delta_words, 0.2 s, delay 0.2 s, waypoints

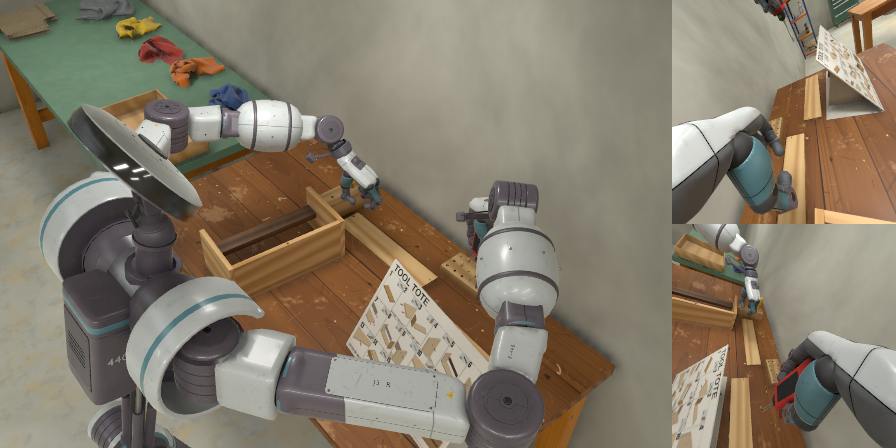R 312 1066 1137, 0 100 -1, 0 1 100, 33, tips 4 30 150, 31 79 153, 9 89 155. L 57 1277 1537, 3 100 -3, -87 4 49, 17, tips 24 -30 133, 26 -81 135, 8 -55 93. Base. Camera 1500, -1 66 75, 100 1 0

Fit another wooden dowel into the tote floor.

R right 1 up 1 away 1 tipaway 0 close 15t515545484i497476490m498480492 L right 100 near 20 ccw 5 tipright 1 close 10t501492498i502511497m500500498 B500499500
